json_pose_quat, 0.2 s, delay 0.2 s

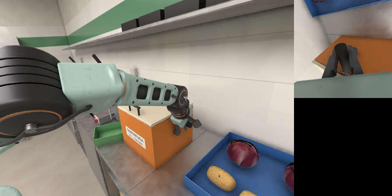R 783 -172 202, 52 12 -85, -85 0 -53, 22. Camera 324 -502 562, 56 75 -35, 78 -62 -10
{"arm": {"position": [0.783, -0.172, 0.202], "rotation": [0.233, -0.691, 0.668, -0.152], "gripper": 0.022}}

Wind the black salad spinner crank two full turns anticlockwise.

{"arm": {"position": [0.721, -0.172, 0.150], "rotation": [0.229, -0.692, 0.669, -0.148], "gripper": 0.000}}
